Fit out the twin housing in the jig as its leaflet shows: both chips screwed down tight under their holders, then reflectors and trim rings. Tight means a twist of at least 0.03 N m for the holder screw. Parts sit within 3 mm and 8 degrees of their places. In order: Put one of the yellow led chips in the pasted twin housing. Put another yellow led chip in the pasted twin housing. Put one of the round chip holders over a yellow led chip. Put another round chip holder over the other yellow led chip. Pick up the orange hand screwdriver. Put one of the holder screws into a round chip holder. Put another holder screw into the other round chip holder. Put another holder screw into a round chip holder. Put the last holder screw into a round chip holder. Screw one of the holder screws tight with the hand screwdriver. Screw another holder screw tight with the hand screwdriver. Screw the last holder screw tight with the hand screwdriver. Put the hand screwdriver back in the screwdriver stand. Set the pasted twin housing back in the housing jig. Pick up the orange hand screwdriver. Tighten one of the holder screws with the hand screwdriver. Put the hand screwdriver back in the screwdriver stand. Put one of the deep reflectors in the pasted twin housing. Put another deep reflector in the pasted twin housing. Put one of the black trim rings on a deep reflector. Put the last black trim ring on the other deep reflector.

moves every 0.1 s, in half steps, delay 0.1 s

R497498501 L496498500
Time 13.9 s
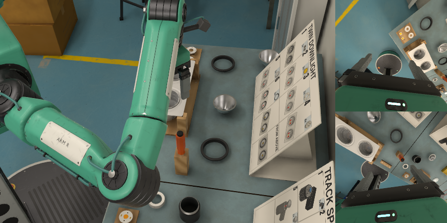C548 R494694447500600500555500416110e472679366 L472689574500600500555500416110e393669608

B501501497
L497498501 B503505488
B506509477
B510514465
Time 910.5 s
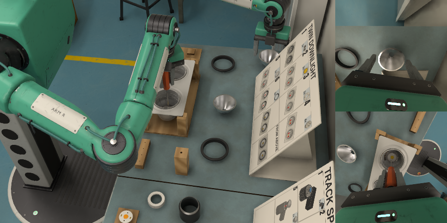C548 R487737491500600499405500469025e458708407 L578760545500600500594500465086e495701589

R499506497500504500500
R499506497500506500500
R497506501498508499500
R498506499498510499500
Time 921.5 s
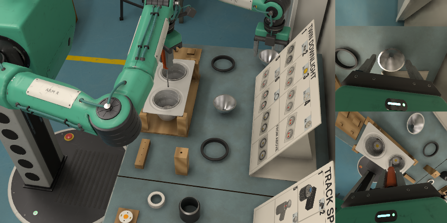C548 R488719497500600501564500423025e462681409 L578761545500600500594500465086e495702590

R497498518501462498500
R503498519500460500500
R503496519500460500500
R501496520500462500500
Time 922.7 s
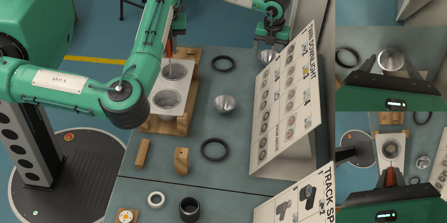C548 R490719509500600501600500499025e467680420 L578760545500600500594500465086e495701589

R498502516501460498500
R501504513500460500500
R502504511500462500500
R501504509500462500500
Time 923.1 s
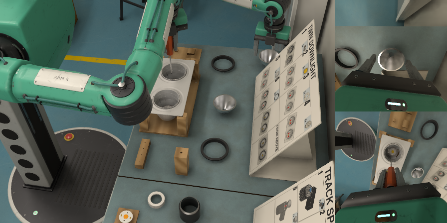C548 R491720512500600501596500528025e468681423 L578760545500600500594500465086e495701589

R499506508500462500500
R498506506500462500500
R497510503501462498500
R497512503501462498500
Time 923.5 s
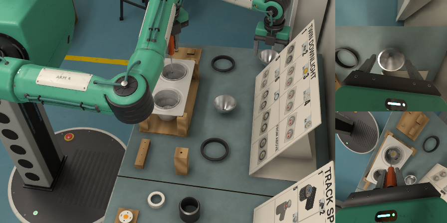C548 R491721514499600501584500554025e469682426 L578760545500600500594500465086e495701589

R499514504500460500500
R499512504500460500500
R499514502500462500500e501506503
R499514502500462500500
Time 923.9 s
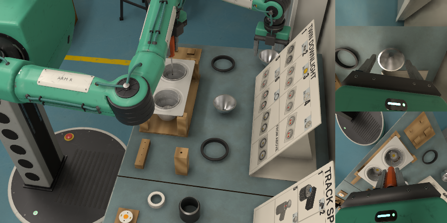C548 R491724515499600501565500576025e469685426 L578760545500600500594500465086e495701589

R499514502500460500500
R497514501500462500500
R496510499501462498500
R496510499501462498500
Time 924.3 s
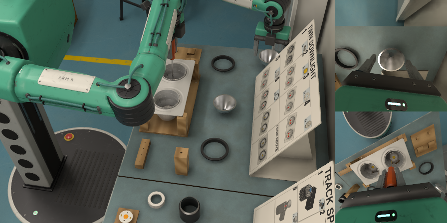C548 R492728516499600500541500591025e469686427 L578760545500600500594500465086e495701589

R498510499500462500500
R498510499500462500500
R498510499500462500500
R496510499500460500500
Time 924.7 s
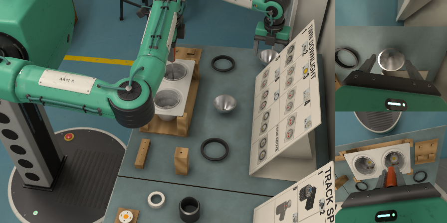C548 R492730516499600500514500599025e469688427 L578760545500600500594500465086e495701589

R498508499500460500500
R498508499500462500500
R498508499500462500500
R498508499500460500500
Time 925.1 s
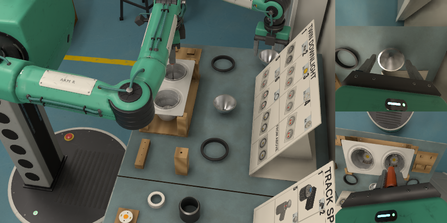C548 R492733516499600500485500599025e469689427 L578760545500600500594500465086e495701589

R496506499501462498500
R494506498501462498500
R496506499500464500500
R498506499500468500500
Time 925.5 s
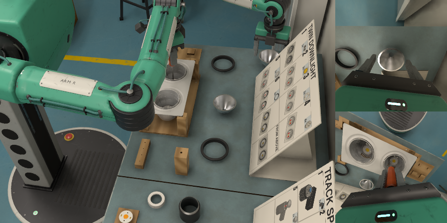C548 R491735516500600499457500590025e469690427 L578760545500600500594500465086e495701589

R498504499500476500500
R498504499500482500500
hold
hold
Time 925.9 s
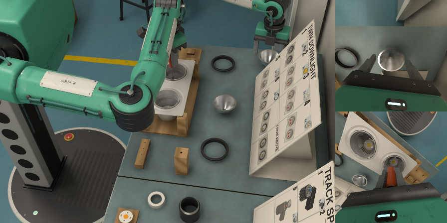C548 R492736516499600499441500581025e469691427 L578760545500600500594500465086e495701589

hold
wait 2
R497498497
hold
hold
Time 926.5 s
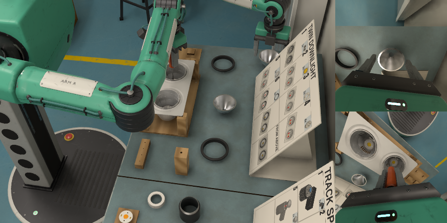C548 R491736516499600499440500580025e469691427 L578760545500600500594500465086e495701589

R499498497
R499500497
hold
R498500499
R498500499
R496502499
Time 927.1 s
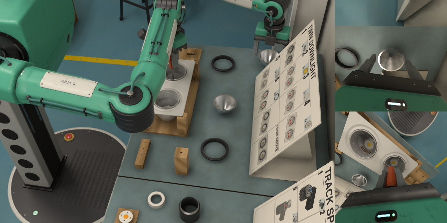C548 R492737515499600499440500580025e469692426 L578760545500600500594500465086e495701589

hold
R498498499
R498498499
hold
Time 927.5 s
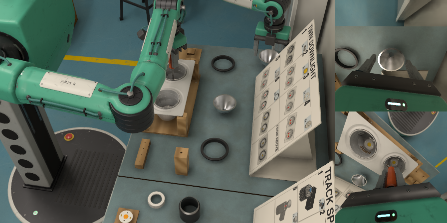C548 R492737515500600499440500580025e469692426 L578760545500600500594500465086e495701589

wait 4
R496500499
R498504499500502500500
R498508499500504500500
R496508499500506500500
hold
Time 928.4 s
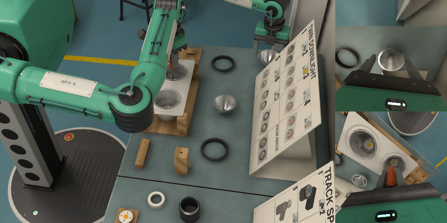C548 R492737515500600499441500581025e469692427 L578760545500600500594500465086e495701589

R499508497501504503500
R499506497501508503500
R496506499500510500500
R496506499500512500500
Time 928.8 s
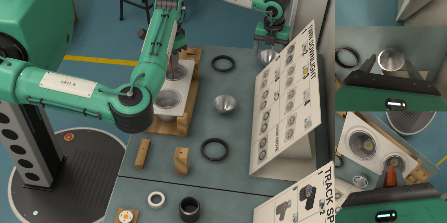C548 R492737515499600500445500583025e469692426 L578760545500600500594500465086e495701589

R498506499499512502500
R498506499499512502500
R496506499500512500500
R496508499500510500500
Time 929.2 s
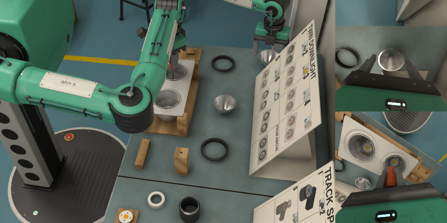C548 R492737515499600499452500588025e469692426 L578760545500600500594500465086e495701589

R496506499500508500500
R496506499500508500500
R498506499499508502500
R498506499499508502500
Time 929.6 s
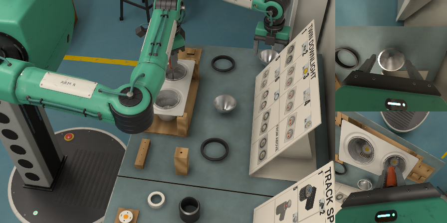C548 R492737515500600500458500591025e469692426 L578760545500600500594500465086e495701589

R496506499500508500500
R498506499500508500500
R496506499500506500500
R496506499500506500500
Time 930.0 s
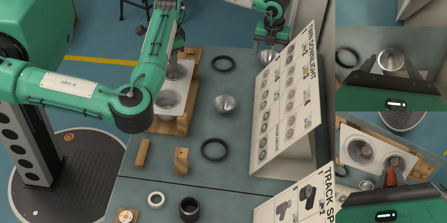C548 R492737515499600500463500593025e469693426 L578760545500600500594500465086e495701589

R496506499500508500500
R498506499499508502500
R500506500499506502500
R496506499500506500500
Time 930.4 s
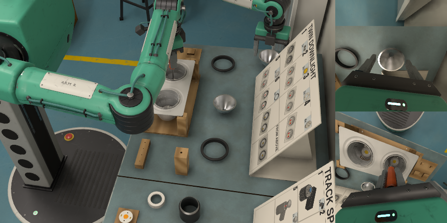C548 R492737515499600499468500595025e469693426 L578760545500600500594500465086e495701589

R498506499500508500500
R498506499500508500500
R498506499500508500500
R498506499500508500500
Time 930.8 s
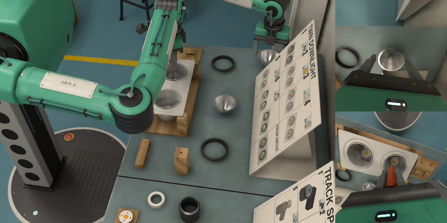C548 R492737515499600499472500596025e469693427 L578760545500600500594500465086e495701589

R499506497502508501500
R498506499500508500500
R496506499501506498500
R498506499500506500500
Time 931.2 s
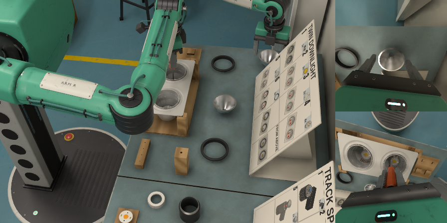C548 R492737515499600500478500597025e469693426 L578760545500600500594500465086e495701589

hold
R498506499500504500500
hold
hold
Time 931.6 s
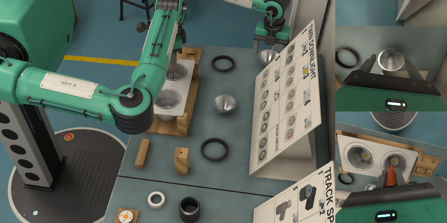C548 R492737515499600500481500598025e469693426 L578760545500600500594500465086e495701589

R498508499500504500500
hold
R498506499
R498506499500502500500
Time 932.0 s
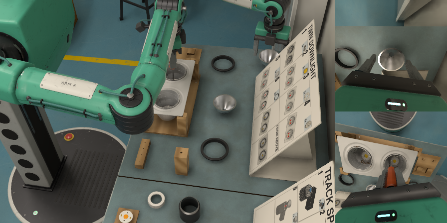C548 R492737515499600500482500598025e469693427 L578760545500600500594500465086e495701589

R498506499500504500500
hold
hold
R496506499501504498500
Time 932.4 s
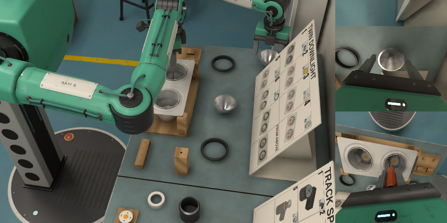C548 R492737515499600500484500599025e469693427 L578760545500600500594500465086e495701589

R496506499501506498500
R498506499500506500500
hold
R498498499500498500500
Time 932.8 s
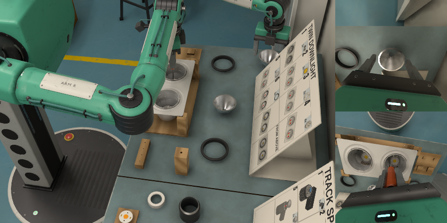C548 R492737515499600500487500599025e469694426 L578760545500600500594500465086e495701589

hold
hold
hold
hold
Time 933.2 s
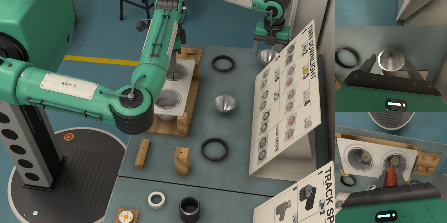C548 R492737515499600500486500599025e469693426 L578760545500600500594500465086e495701589

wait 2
R498498499500496500500
hold
R496496499501496498500
R496496499501496498500
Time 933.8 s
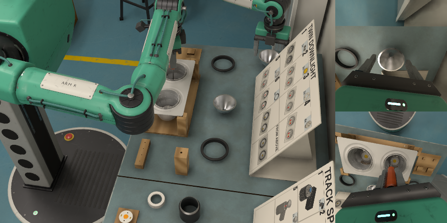C548 R492737515499600500484500599025e469693426 L578760545500600500594500465086e495701589

R498496499500494500500
R498496499500494500500
R498498499500496500500
R498498499500496500500
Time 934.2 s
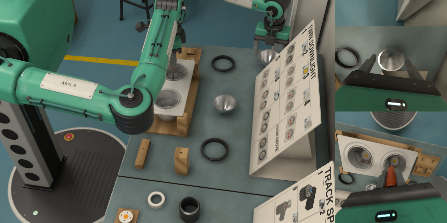C548 R492737515499600500480500598025e469693426 L578760545500600500594500465086e495701589

R498498499500496500500
R498496499500494500500
hold
R496496499501498498500
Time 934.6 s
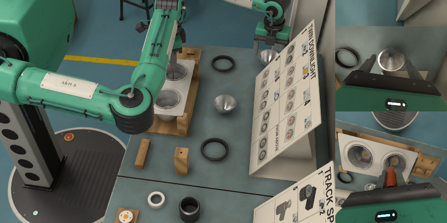C548 R492737515499600500477500597025e469693426 L578760545500600500594500465086e495701589

hold
R496496499
hold
hold
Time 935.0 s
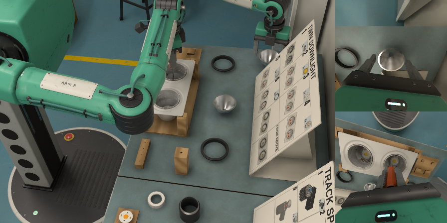C548 R492736515500600500476500597025e469693426 L578760545500600500594500465086e495701589

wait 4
R497496501500512500500
R499494504500522500500
R500494506500526500500
R500494511500528500500
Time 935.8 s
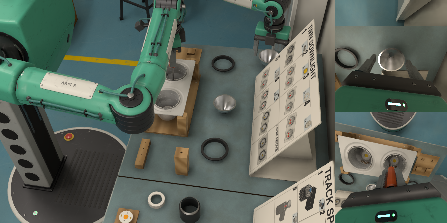C548 R492736516500600500484500599025e469693427 L578760545500600500594500465086e495701589

R500496515500528500500
R500496515500528500500
R502498516500530500500
R502498516500528500500
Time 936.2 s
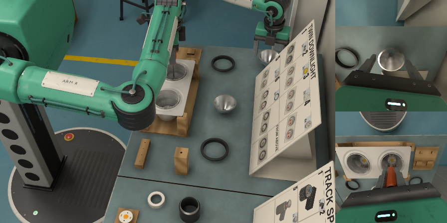C548 R492735519499600500504500600025e470693430 L578760545500600500594500465086e495701589

R500500515500528500500
R502500511500528500500
R501502509500528500500
R498502506501526498500
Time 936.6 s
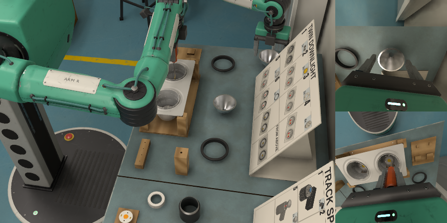C548 R493736522499600500525500597025e471694433 L578760545500600500594500465086e495701589

R495500502501516498500
R498498499500506500500
hold
hold
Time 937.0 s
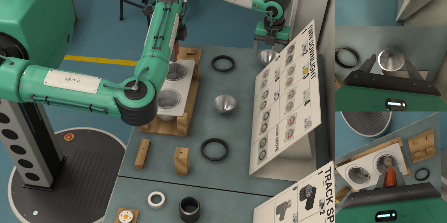C548 R493736523499600500537500593025e471694434 L578760545500600500594500465086e495701589

hold
R496498499
hold
R496498499
R496500499
hold
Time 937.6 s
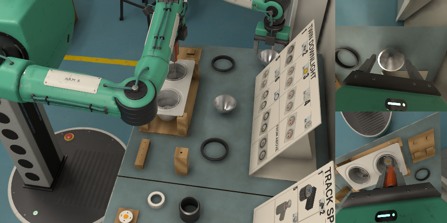C548 R493736523499600500537500593025e471694434 L578760545500600500594500465086e495701589

R498500499
R498500499
hold
R496500499
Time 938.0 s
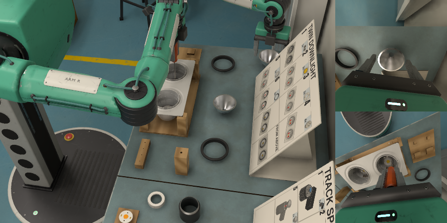C548 R493737523499600500537500593025e471694434 L578760545500600500594500465086e495701589

R496500499
R498500499
R498498499
hold
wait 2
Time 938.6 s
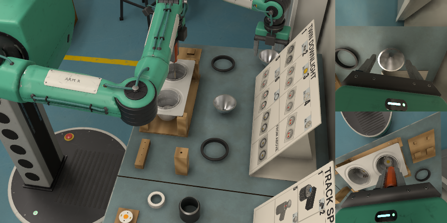C548 R493737523499600500537500593025e471695434 L578760545500600500594500465086e495701589

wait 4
R499498497
hold
R499498497
hold
hold
hold
R496500499
hold
hold
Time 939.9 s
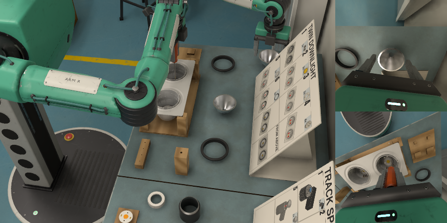C548 R493737523499600500537500593025e471695434 L578760545500600500594500465086e495701589

hold
R498500499
R498502499
R498498499
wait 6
R498502499500502500500
R498504499500504500500
R496508499501506498500
hold
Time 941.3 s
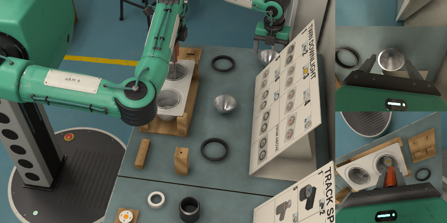C548 R493737523499600500538500592025e471695434 L578760545500600500594500465086e495701589

R498508499500504500500
R500506500499506502500
R498506499500508500500
R499506497502510501500
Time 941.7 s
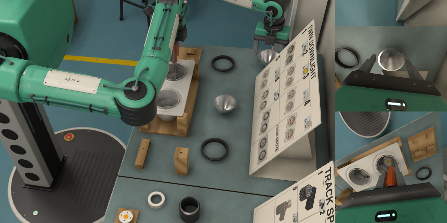C548 R493737523499600500542501591025e471695434 L578760545500600500594500465086e495701589

R499506497502512501500
R498506499500514500500
R496506499501512498500
R496506499501512498500
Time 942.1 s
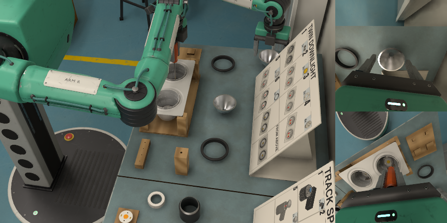C548 R493737523499600500549500587025e471695434 L578760545500600500594500465086e495701589

R498506499500510500500
R498506499500508500500
R498506499500508500500
R498506499500508500500
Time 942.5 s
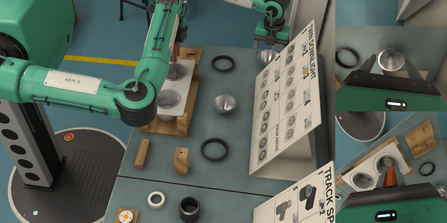C548 R493737523500600500555500584025e471695434 L578760545500600500594500465086e495701589

R498506499500508500500
R498506499500508500500
R499506497502508501500
R499506497502508501500
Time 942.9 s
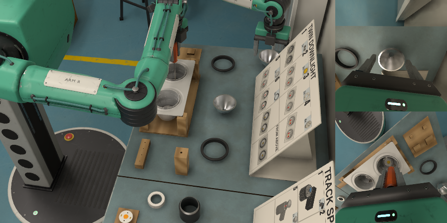C548 R493737523500600500560500580025e471695434 L578760545500600500594500465086e495701589

R498506499500508500500
R499506497500506500500
R499506497500506500500
R496504499501508498500
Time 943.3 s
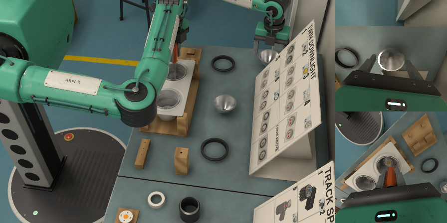C548 R493737523499600500564500577025e471696434 L578760545500600500594500465086e495701589

R496506500499508497500
R499506497500508500500
R498506499500508500500
R498506499500508500500
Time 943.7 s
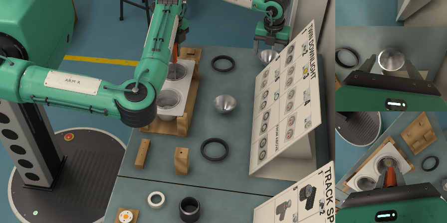C548 R493737523500600500567500574025e470696434 L578760545500600500594500465086e495701589

R499506497500506500500
R498506499500508500500
R499506497500508500500
R499506497500508500500
